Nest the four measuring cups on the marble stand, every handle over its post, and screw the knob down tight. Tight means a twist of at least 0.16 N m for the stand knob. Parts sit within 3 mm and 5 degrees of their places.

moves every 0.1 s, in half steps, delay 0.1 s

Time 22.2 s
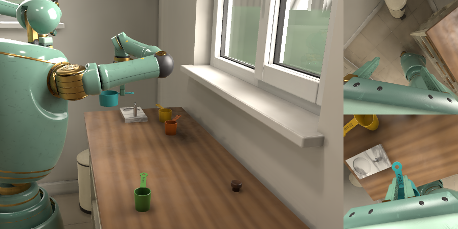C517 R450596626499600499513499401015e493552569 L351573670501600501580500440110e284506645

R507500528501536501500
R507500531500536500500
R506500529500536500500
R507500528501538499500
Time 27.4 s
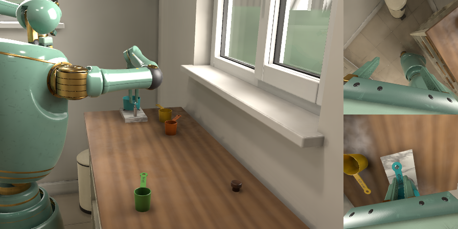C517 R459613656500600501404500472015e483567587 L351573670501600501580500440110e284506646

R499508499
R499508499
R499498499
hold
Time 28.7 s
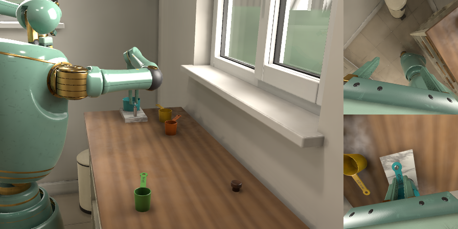C517 R459615656500600501404500472015e483568588 L351573670501600501580500440110e284506646

R501502499
R499504499
R499504499
R500504500
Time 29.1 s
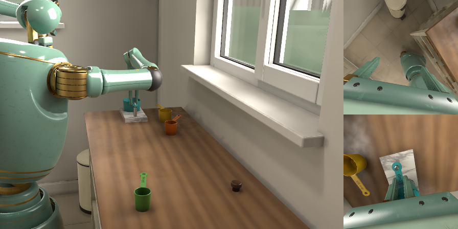C517 R459615656500600501404500472015e483569587 L351573670501600501580500440110e284506646

hold
hold
R499500499
R499502499
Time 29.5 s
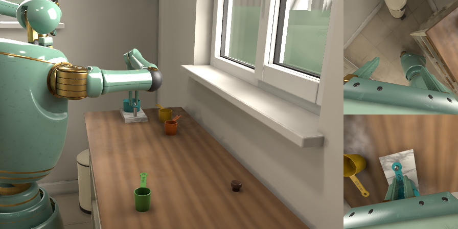C517 R459616656500600501404500472015e483569587 L351573670501600501580500440110e284506646

hold
R501500499
R501500499
R500502500
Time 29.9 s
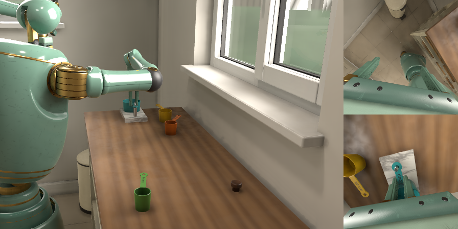C517 R459617656500600501404500472015e483569587 L351573670501600501580500440110e284506646

hold
R499502499
hold
hold
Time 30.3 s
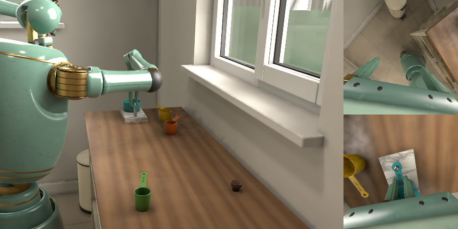C517 R459617656500600501404500472015e483570587 L351573670501600501580500440110e284506646

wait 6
R500502500499500499514
R500502500499500499507
hold
hold
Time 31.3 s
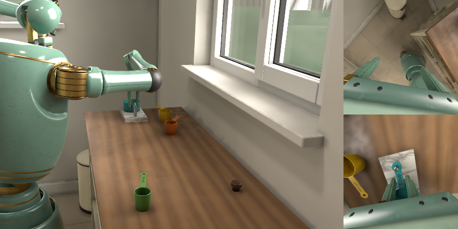C517 R459618656500600501404500472022e483570587 L351573670501600501580500440110e284506646

R499496499500500500512
hold
hold
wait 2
R501496499
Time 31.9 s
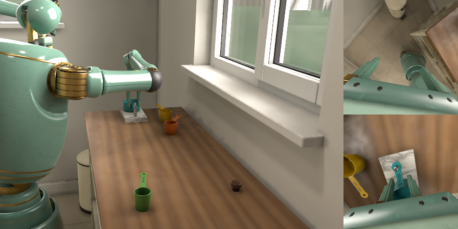C517 R459618656500600501404500472034e483570588 L351573670501600501580500440110e284506646

R501492499
R499482499
R499474499
R499470499
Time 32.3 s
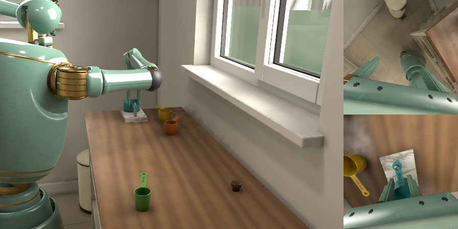C517 R459615656500600501404500472034e483569588 L352573670501600501580500440110e284506646

R499470499
R500480500
R500492500
hold
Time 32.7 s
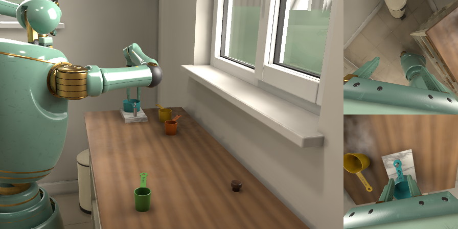C517 R459610656500600501404500472034e483565588 L351573670501600501580500440110e284506646

hold
R499498499500498500500
R499496499500494500500
R500494497500488500500
R501492499500482500500
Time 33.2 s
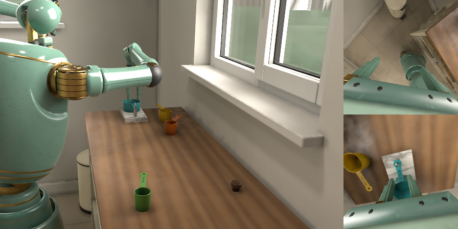C517 R459610656500600500405500470034e483565588 L351573670501600501580500440110e284506646

R503488500500474500500
R504486501500470500500
R506486500500466500500
R508486500500464500500
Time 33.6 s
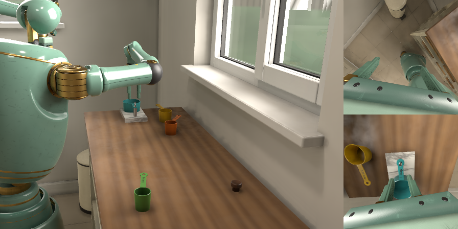C517 R459608656500600500412500453034e483562588 L351573670501600501580500440110e284506646

R511486502500464500500
R511488502500464500500
R511490502500464500500
R514492502500462500500
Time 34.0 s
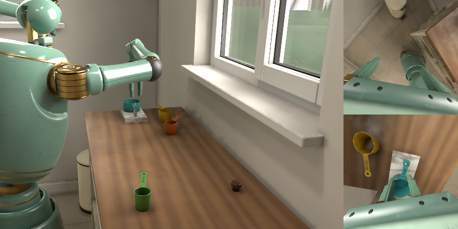C517 R462605656500600500428500431034e483559587 L351573670501600501580500440110e284506646

R514492502501462499500
R513494504501464499500
R513494504500464500500
R516496503500464500500
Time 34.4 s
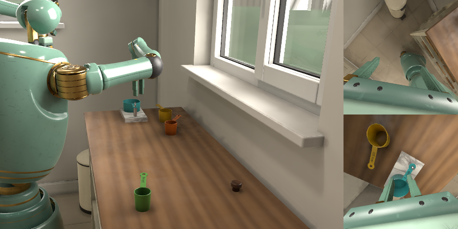C517 R465604657500600501450500413034e483556587 L351573670501600501580500440110e284506646

R516496503500464500500
R516498503500464500500
R514498502500462500500
R516498501501462499500
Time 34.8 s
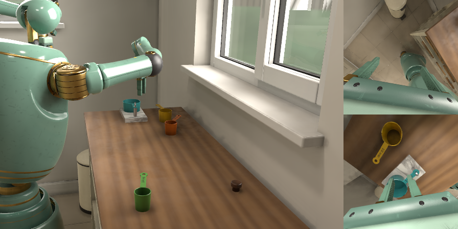C517 R468603658500600500473500404034e483554587 L351573670501600501580500440110e284506646

R517498502501464499500
R514500502500464500500
R513500504500464500500
R516500503501464499500
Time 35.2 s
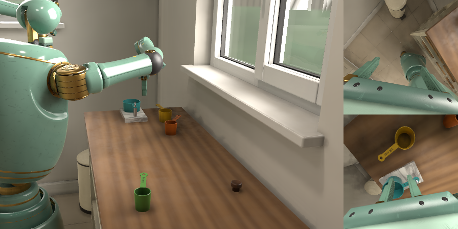C517 R471603658500600500504500400034e483553587 L351573670501600501580500440110e284506646

R514502502500464500500
R514502502500464500500
R516502503501464499500
R517502502501464499500
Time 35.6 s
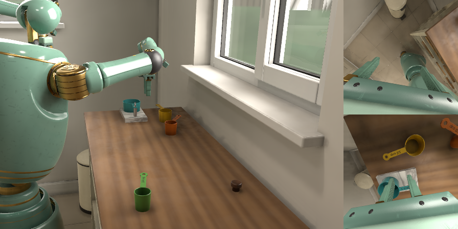C517 R474604659500600500529500404034e483552587 L351573670501600501580500440110e284506646

R517502502500464500500
R514502502500464500500
R513504504500462500500
R514504502500462500500
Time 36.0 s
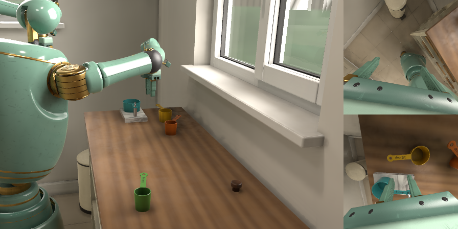C517 R478605660500600500557500418034e482551587 L351573670501600501580500440110e284506646

R514506502500464500500
R514506502501464499500
R514506502501464499500
R514506502500464500500
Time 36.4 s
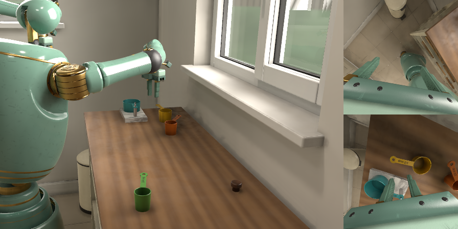C517 R482606660500600500578500437034e482552588 L351573670501600501580500440110e284506646

R513506504500464500500
R513506504500464500500
R511508502500464500500
R511510502500464500500
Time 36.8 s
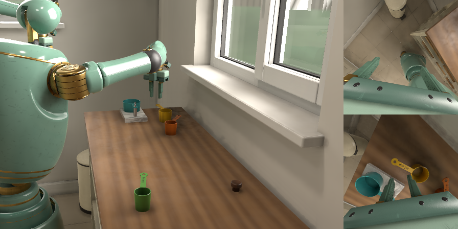C517 R485608661500600500592500461034e481552589 L351573670501600501580500440110e284506646

R511510502501462499500
R511508502501462499500
R510510501500464500500
R508512500500464500500
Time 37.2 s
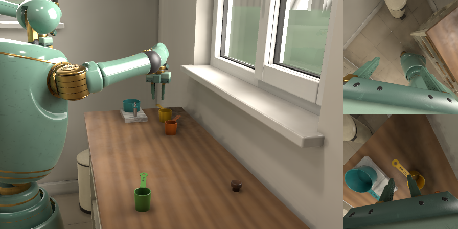C517 R488610662500600500599500489034e481553589 L351573670501600501580500440110e284506646

R507512501500464500500
R507512501500464500500
R506512500500466500500
R503512500500468500500
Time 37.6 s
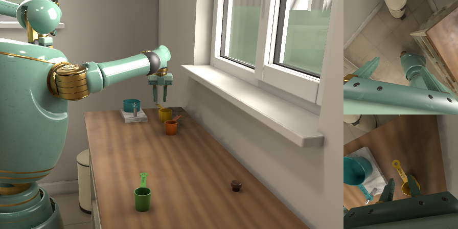C517 R490613662500600500599500516034e480554590 L351573670501600501580500440110e284506646

R503510500500472500500
R500508500501480499500
R500504500501488499500
R501502499500492500500
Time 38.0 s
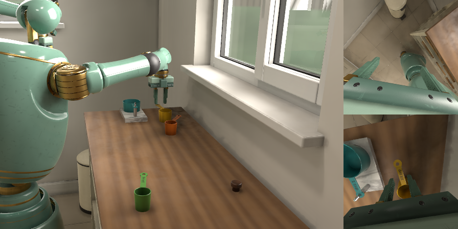C517 R490616662500600500593500536034e480555591 L351573670501600501580500440110e284506646

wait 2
R499498499
hold
R500498500500500500494
R500500500
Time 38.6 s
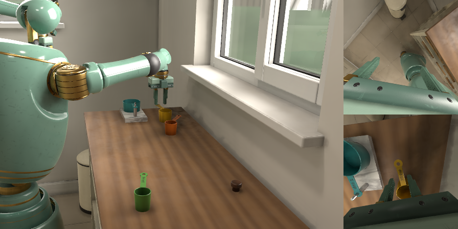C517 R490616662500600500592500540034e480556591 L351573670501600501580500440110e284506646

R500504500500500500497
R500510500
R500514500
R500516500
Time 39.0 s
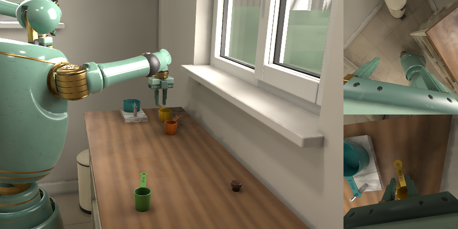C517 R491617662500600500592500540026e480556591 L351573670501600501580500440110e284506646

R500516500499498499500
R500510500
R500506500
R500502500
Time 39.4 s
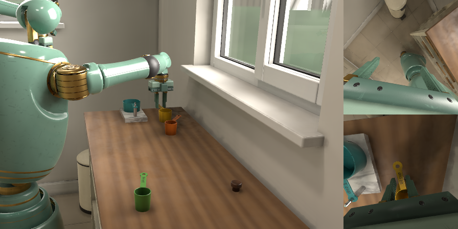C517 R491621663500600499591500541026e479558592 L351573670501600501580500440110e284506646

hold
hold
R500498500500500500494
hold
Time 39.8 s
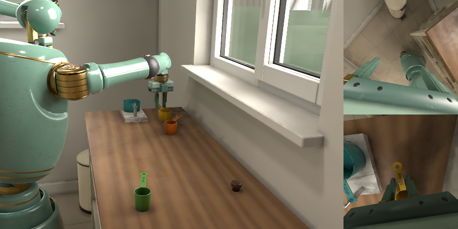C517 R491621663500600499591500541025e479558592 L351573670501600501580500440110e284506646

R499500499500500500494
hold
R499498499500500500494
hold
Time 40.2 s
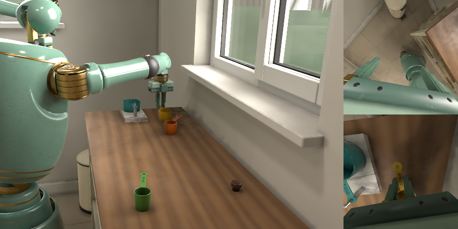C517 R491621663500600499591500541016e479558592 L351573670501600501580500440110e284506646

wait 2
R501494499
R501490499
R500480500
R499472499
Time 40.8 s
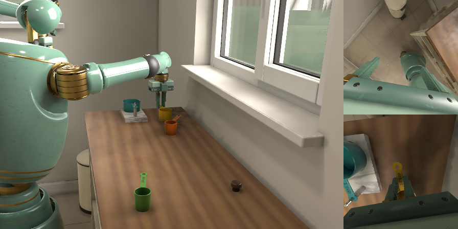C517 R491620663500600499591500541015e479558592 L352573670501600501580500440110e284506646

R499466499
R499462499
R499460499500504500500
R496460499500510500500
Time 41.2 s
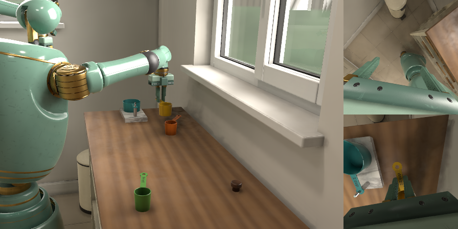C517 R491612663500600499591500540015e479554592 L352573670501600501580500440110e284506646

R494460497500518500500
R490460496500524500500
R488460495500532500500
R488462495500536500500
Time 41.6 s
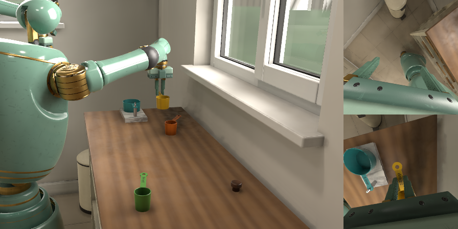C517 R489605662500600500596500529015e478549591 L351573670500600501580500440110e284506646

R487464496500536500500
R487468496500536500500
R487476496500538500500
R487486494500538500500
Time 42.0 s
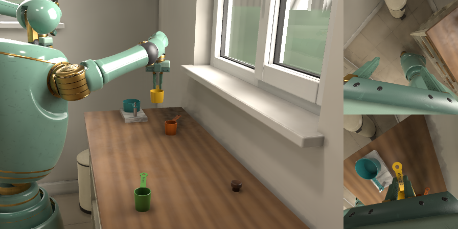C517 R486596662500600500600500498015e478545590 L351573670501600501580500440110e284506646

R487494494499538499500
R488498495500536500500
R487498496500536500500
R487500496500536500500e504508498
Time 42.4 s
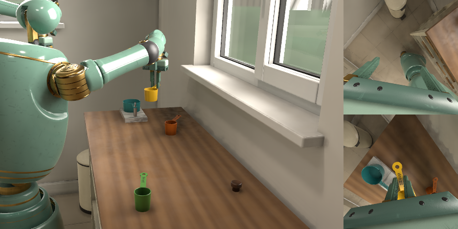C517 R484595661500600500595499470015e479544589 L351573670501600501580500440110e284506646

R487500496500536500500e504508498
R487500496500538500500e504508498
R487498496500538500500e503504497
R487498496500536500500
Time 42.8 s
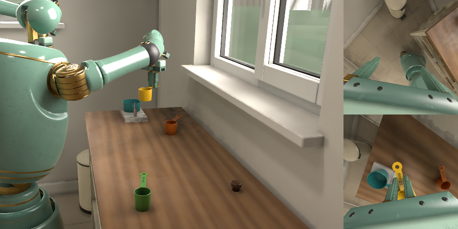C517 R481596660500600499583499444015e480545589 L351573670501600501580500440110e284506646

R487498494499536501500
R488500495499536501500
R487500496500536500500
R487498496500536500500
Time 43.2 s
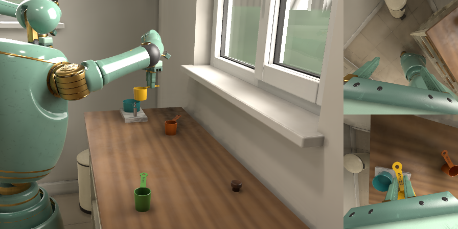C517 R478596660500600499564499423015e480546588 L352573670500600501580500440110e284506646

R488498495500538500500
R487500494500538500500
R486498495500536500500
R487498496500536500500
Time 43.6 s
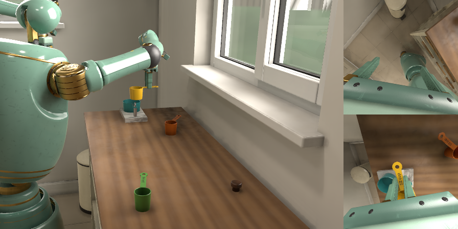C517 R475596659500600499540499408015e481547587 L352573670501600501580500440110e284506646

R487498496500536500500
R488498495500538500500
R487498494500538500500
R486498495500536500500
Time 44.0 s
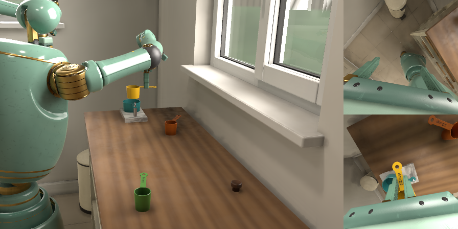C517 R473595658500600500512500401015e481547587 L351573670501600501580500440110e284506646

R487500496500536500500
R487500496499536501500
R488498495499536501500
R487498496500538500500
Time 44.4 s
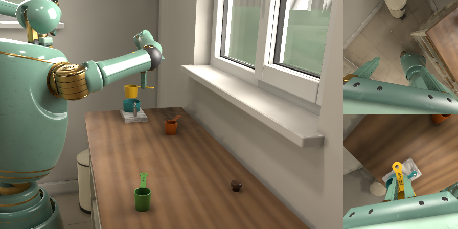C517 R470595658499600499484499401015e482548587 L351573670501600501580500440110e284506646

R487498496500538500500
R487498496500536500500
R488498495500536500500
R487500494500536500500
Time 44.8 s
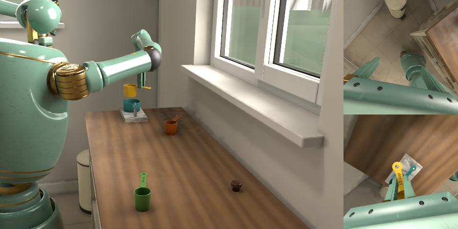C517 R468595657499600500460499408015e482549587 L351573670501600501580500440110e284506646

R486500495500538500500
R487498496500538500500
R487498496500536500500
R487498496500536500500
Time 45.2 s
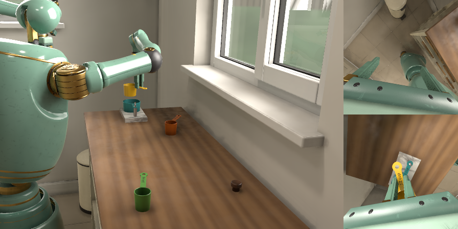C517 R465595657499600500433499426015e482551587 L351573670501600501580500440110e284506646

R487500496500536500500
R486500495500536500500
R486502495500536500500
R488504495500536500500
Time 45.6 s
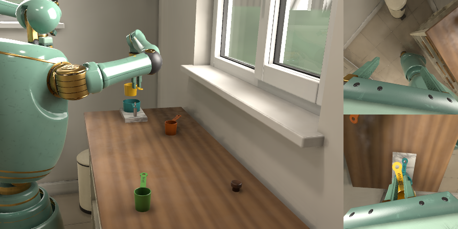C517 R462595656500600500415500447015e482552587 L351573670501600501580500440110e284506646

R490512496500534500500
R490518496500530500500
R491520498501520501500
R494522497501512501500
